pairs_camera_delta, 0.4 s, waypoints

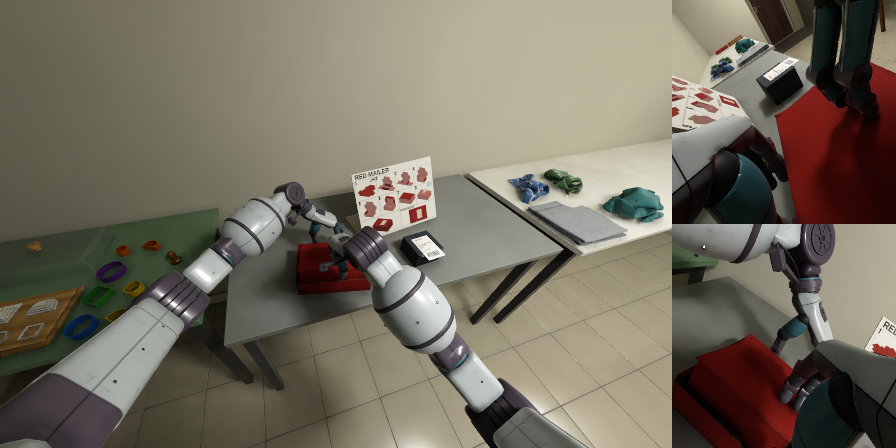R 9 137 748, -2 70 71, -27 -69 67, 55, tips 21 20 153, 30 96 155, 6 96 155. L -41 69 910, 1 77 64, -98 13 -14, 47, tips 22 -24 154, 29 -92 155, 6 -92 155. Base. Head 0 42. Camera 1517, 0 -74 -67

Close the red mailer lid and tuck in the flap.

R: position x=+0 y=+8 z=+4 rotation rx=-2.0 ry=+0.3 rz=-0.4 grip=-1 thumb thumb_x=+0 thumb_y=+0 thumb_z=+0 index index_x=-1 index_y=-2 index_z=+0 middle middle_x=+0 middle_y=-2 middle_z=+0 | L: position x=+0 y=+0 z=+0 grip=-1 thumb thumb_x=-1 thumb_y=+0 thumb_z=-1 index index_x=+1 index_y=+1 index_z=+0 middle middle_x=+0 middle_y=-1 middle_z=+0 | base forward=+0 left=+0 turn_left=+0.0
